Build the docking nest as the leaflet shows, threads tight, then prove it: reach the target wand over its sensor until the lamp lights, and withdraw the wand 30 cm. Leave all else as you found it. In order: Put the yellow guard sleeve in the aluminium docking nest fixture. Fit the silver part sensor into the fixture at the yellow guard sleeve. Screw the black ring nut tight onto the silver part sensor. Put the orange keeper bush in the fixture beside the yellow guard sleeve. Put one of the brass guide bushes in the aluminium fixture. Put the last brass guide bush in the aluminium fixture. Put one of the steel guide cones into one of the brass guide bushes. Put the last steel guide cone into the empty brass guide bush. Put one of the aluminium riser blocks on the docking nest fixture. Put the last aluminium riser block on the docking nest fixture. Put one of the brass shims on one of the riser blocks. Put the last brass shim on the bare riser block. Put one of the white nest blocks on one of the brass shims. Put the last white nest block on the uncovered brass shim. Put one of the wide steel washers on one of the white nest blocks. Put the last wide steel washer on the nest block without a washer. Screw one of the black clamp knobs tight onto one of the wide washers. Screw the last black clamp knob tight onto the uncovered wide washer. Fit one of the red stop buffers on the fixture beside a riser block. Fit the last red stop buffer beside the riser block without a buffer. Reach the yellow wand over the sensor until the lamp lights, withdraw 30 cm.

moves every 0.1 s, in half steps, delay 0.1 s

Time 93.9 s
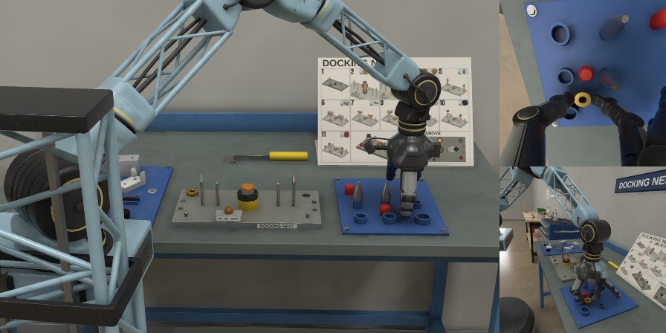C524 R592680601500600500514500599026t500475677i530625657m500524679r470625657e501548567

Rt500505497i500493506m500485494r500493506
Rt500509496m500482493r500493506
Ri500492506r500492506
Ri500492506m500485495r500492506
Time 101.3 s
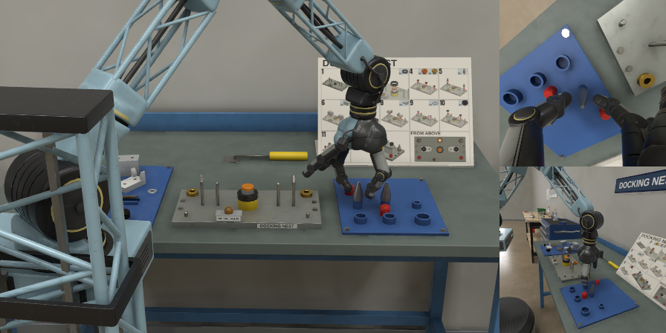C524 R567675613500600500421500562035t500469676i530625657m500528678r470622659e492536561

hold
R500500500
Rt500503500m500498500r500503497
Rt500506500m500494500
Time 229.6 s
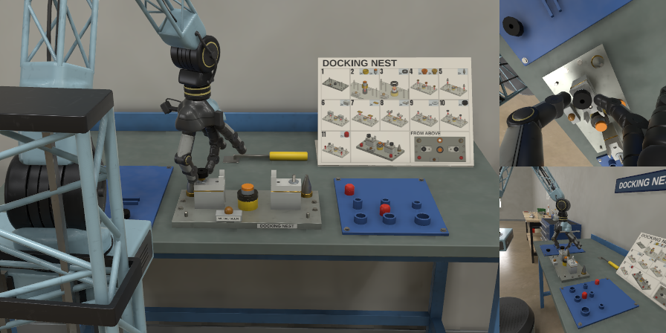C524 R475663614501600500548499588039t500468676i530625657m500529678r470624657e431508550

R500500500500402500500
R499500499500402500500
R499500499500404500500
R500502500499404501500
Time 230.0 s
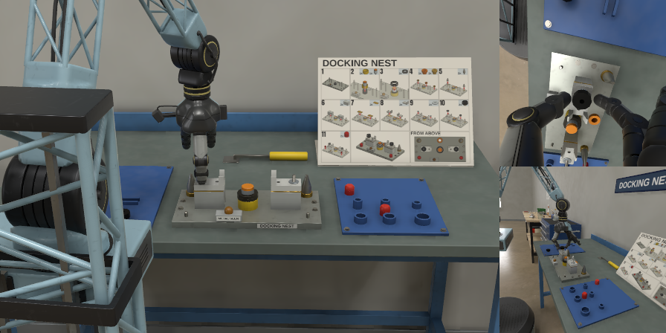C524 R474663614500600501481499598039t500468676i530625657m500529678r470624657e436507547

R500500500500402500500
R500500500500402500500
R501498499500402500500
R500500500500402500500
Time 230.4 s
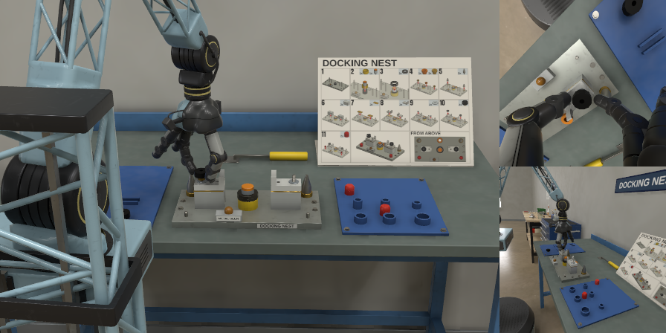C524 R474663614500600500418500557039t500468676i530625657m500529678r470624657e442507545

R500500500500402500500
R499500499500402500500
R500500500500402500500e512500495
R500500500500402500500
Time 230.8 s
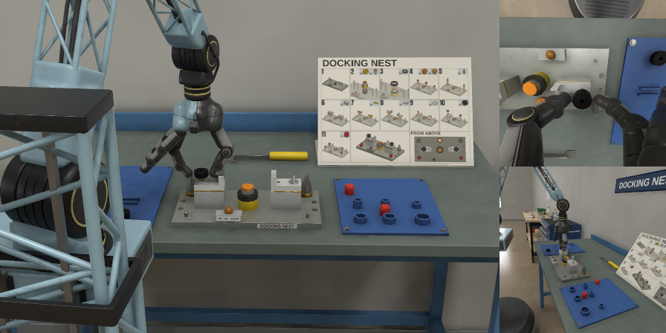C524 R474663614500600500400500499039t500468676i530625657m500529678r470624657e445507544

R500500500500402500500t500503500m500498500
R501500499500404500500t500505500m500496500
R501500499500406500500t500505500
R500500500500434500500t500505500m500496500
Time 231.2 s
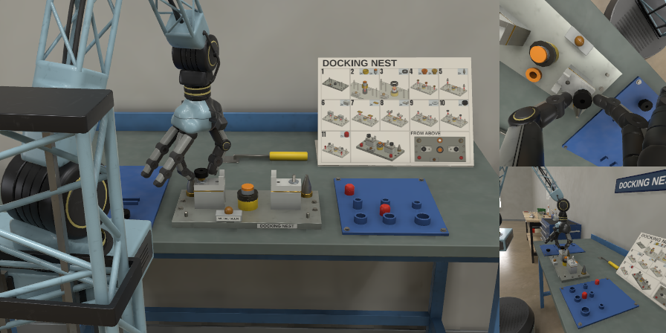C524 R475663614500600500423500436034t500470676i530625657m500527678r470624657e448507543

R500500500500476500500t500503499m500496499r500499501
R500500500500528500500t500507498i500497503m500489497r500494505
R499500499500570500500t500512496i500493506m500482494r500493506
R499500501500594500500t500513495i500491507m500481493r500492506
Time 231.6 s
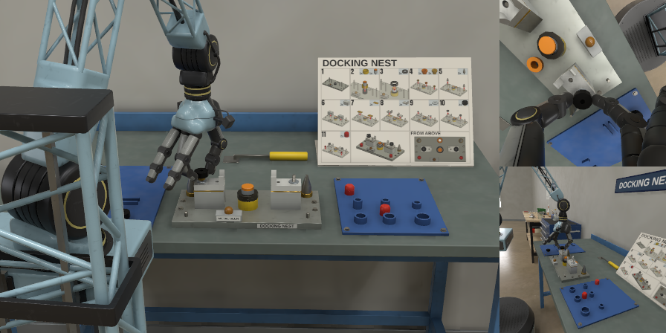C524 R475663614500600500428500431029t500473676i530623658m500525678r470622659e449507542

R499500501500600500500t500514495i500490508m500481493r500492506
R500498500500598500500i500493505r500492506
R500498500500598500500i500496503r500492505
R499500501500598500500r500492505
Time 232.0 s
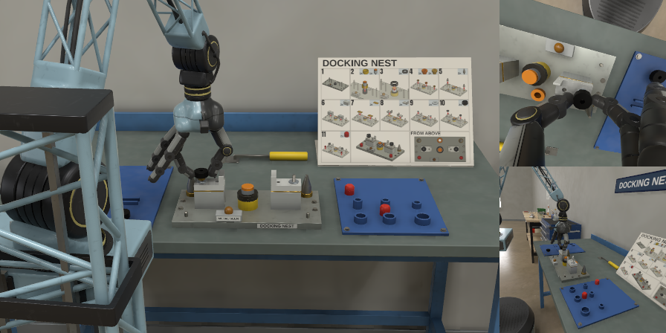C524 R475663614500600500400500493027t500473675i530609669m500524677r470612667e446507544

R499498501500598500500r500492505
R500498500500598500500r500492505
R500500500500598500500r500492505
R500500503500598500500i500499500r500492504
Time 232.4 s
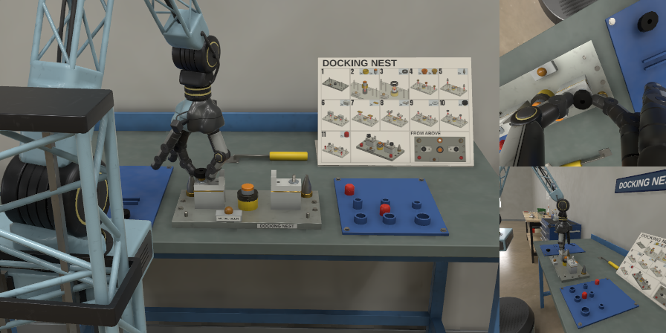C524 R474663614500600500419500558027t500473675i530609670m500524677r470603672e442507545

R500498503500598500500
R501498501500598500500
R500500500500598500500t500514496i500496502r500497501e472502513
R500500500500598500500i500493504
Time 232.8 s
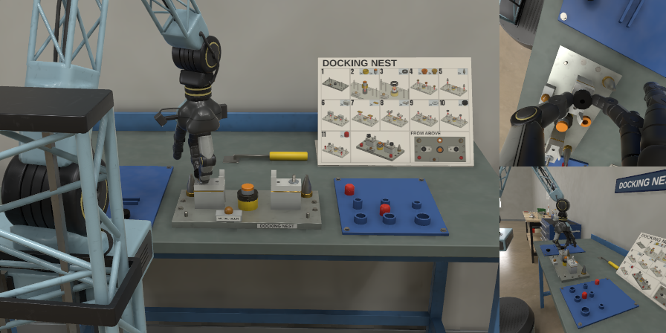C524 R475663614499600500474499597027t500473675i530607670m500524677r470596676e438507547

R501498501499598499500
R501498501499598499500i500494503
R501500501500598500500
R500500500501598499500
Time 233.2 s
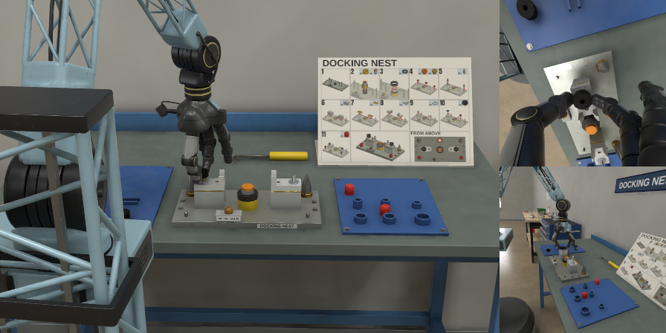C524 R475663614500600500550500587027t500473676i530599675m500523677r470594676e432508550

R500500500501598499500i500497501
R500500500500598500500
R503500500500598500500
R501500499500596500500t500513496i500498501
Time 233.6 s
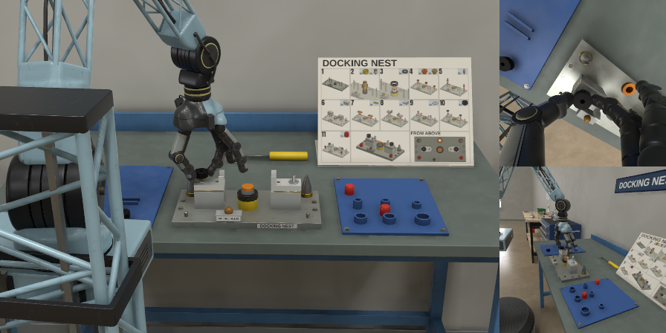C524 R475663614500600501590500543027t500473676i530596676m500524677r470594676e428509552

R500500500500598500500
R501500499500600500500
R500500500500600500500
R500500500500600500500m500483494
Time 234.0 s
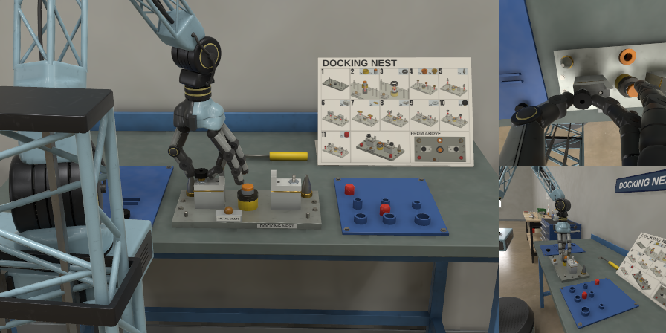C524 R475663614500600500597500476027t500473676i530595677m500524677r470594676e423510554

R501500499500602500500
R500500500500604500500e453514523
R499500499499604499500
R499500499499606499500
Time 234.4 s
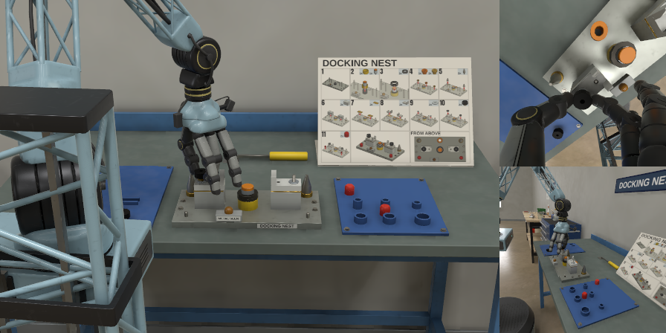C524 R475663614500600501557501418027t500473676i530594677m500524677r470594676e416512558

R500500500500606500500t500512496
R499500499500604500500t500510497m500486496
R500498500500572500500t500504499m500494499
R500498500500534500500t500499500m500501500
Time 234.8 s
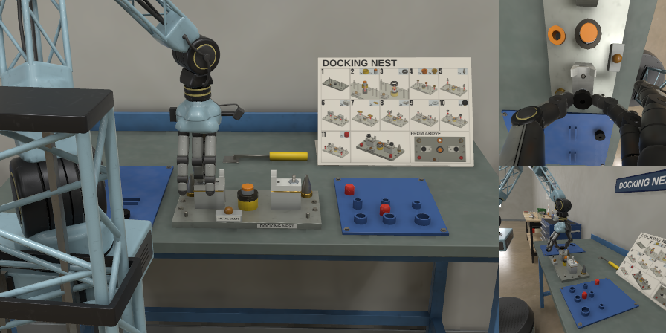C524 R474663614500600500484500401028t500473676i530594677m500524678r470594676e404517565

hold
Rt500499500
R499498499m500500499
Rt500498500m500502500
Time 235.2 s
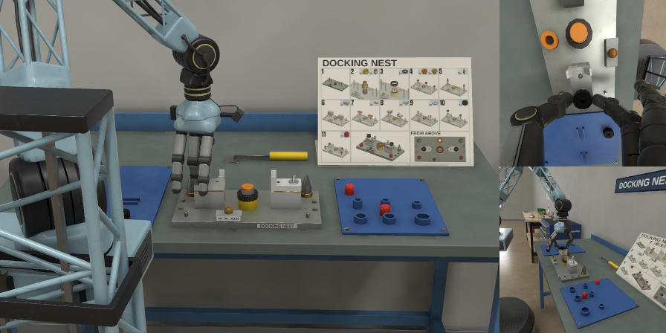C524 R474663614500600500480500402031t500471676i530594677m500526678r470594676e403517565

Rt500496500m500504500
R500500500t500496499m500503500
R500500500500484500500t500498499i500504498r500504498
R501502501500446500500t500499500i500516491m500501500r500515492
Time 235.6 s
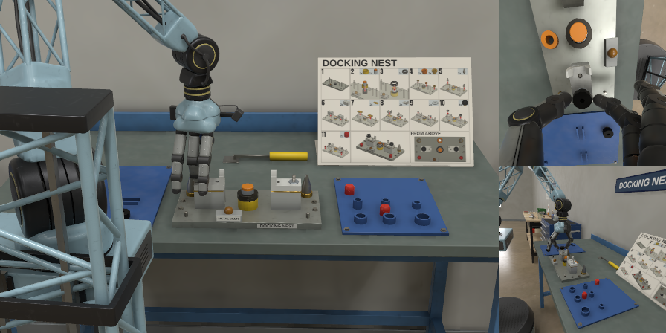C524 R474663614500600500484500401038t500468676i530595676m500529678r470595676e404517564

R503502500500412500500i500517491r500517491
R503500500500396500500i500516490r500516490
R500500500500392500500i500516489r500515490
R500500500500394500500i500513490r500513491
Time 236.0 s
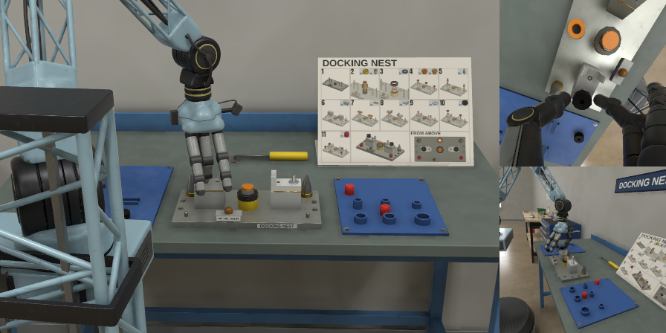C524 R475663614500600500540500408038t500467676i530612667m500529678r470612667e411514561

R500500500500396500500r500510493
R500498500500398500500i500504496r500505496
R500498500500398500500i500503497
R501500501500398500500
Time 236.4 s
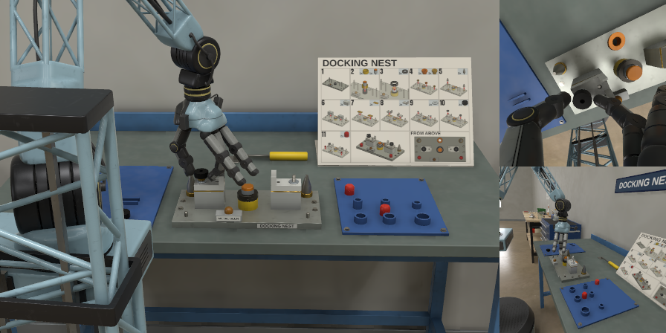C524 R475663614501600500591500459038t500467676i530622660m500529677r470624658e419511556

R501500501500400500500i500505496m500501501
R500500500500402500500r500501499
R500498500500402500500i500503497
R500500500500402500500
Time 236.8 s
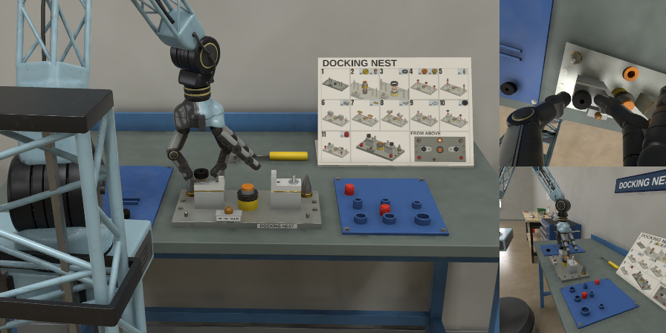C524 R475663614501600500596499528038t500467676i530625657m500529678r470623658e426509553

R499500501499402501500m500502500r500502498
R500502500499402501500
R500500500499402501500
R500500500500402500500e518498492
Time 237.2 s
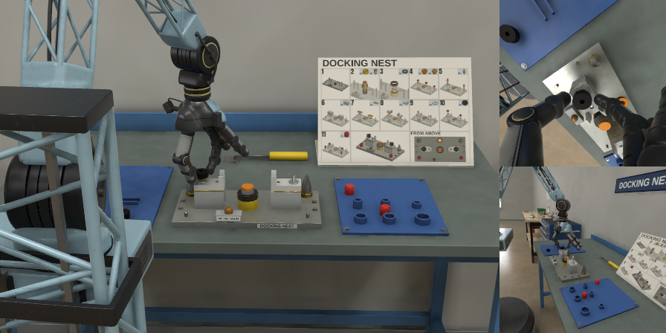C524 R475664614501600500556500583039t500467676i530625656m500530678r470623659e432508550

R499498501501402501500
R499498499501402501500
R501500499500404500500
R500500500500402500500
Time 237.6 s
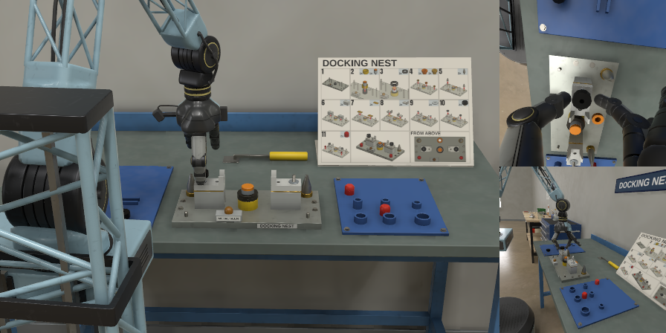C524 R475663614500600501490499599040t500467676i530625656m500530678r470623659e436508548

R499500501500402500500
R500500500500402500500
R500500497500402500500
R499500499500402500500
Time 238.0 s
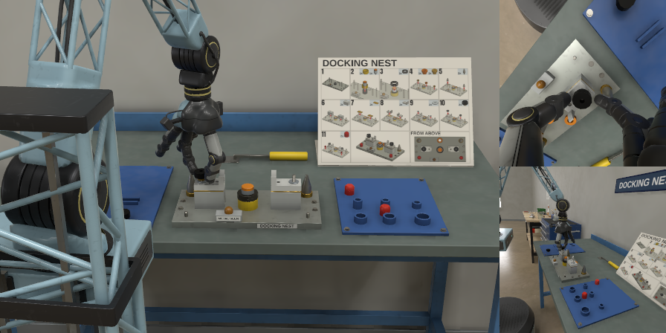C524 R474663614500600501429500570040t500467676i530625656m500530678r470623659e440507546

R501500499500402500500
R500500500500404500500
R500500500499402499500
R500500500499402499500
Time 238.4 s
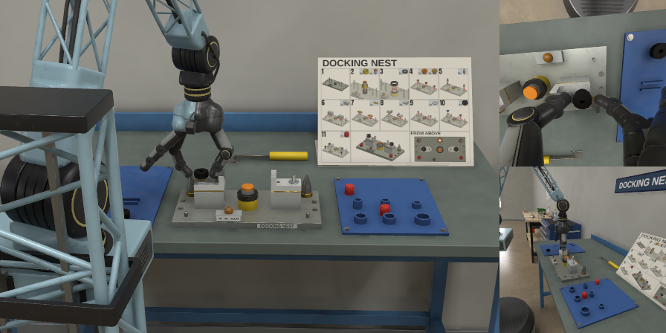C524 R474663614500600500400500509039t500468676i530625656m500530678r470623659e444507544

R501500499500402500500t500501500m500499500r500502498e515500495
R501500499499404501500t500504500m500496500
R500500500500402500500t500505500m500495500
R500500500500416500500t500505500m500495500
